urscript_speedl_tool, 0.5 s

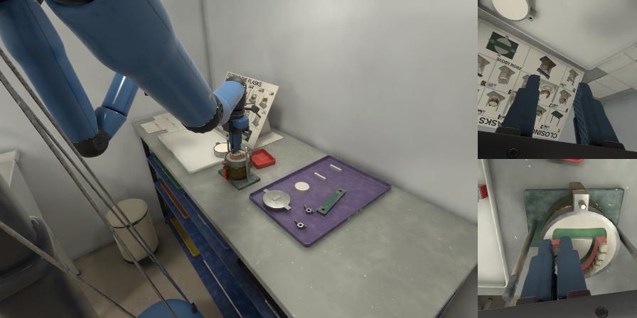R -39 459 838, -5 100 -2, 70 3 -71, 9. L -256 290 968, 26 82 51, -88 -1 48, 38. Base. Camera 580, -3 52 85, 100 6 0

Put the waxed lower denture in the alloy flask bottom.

speedl(in_tool([0.004, 0.003, 0.007, -0.12, -0.07, 0.04]), a=5) # right
rq_move(237) # right
speedl(in_tool([0.000, 0.000, 0.000, 0.00, 0.00, 0.00]), a=5) # left
rq_move(153) # left
set_base([0.000, 0.000, 0.000])
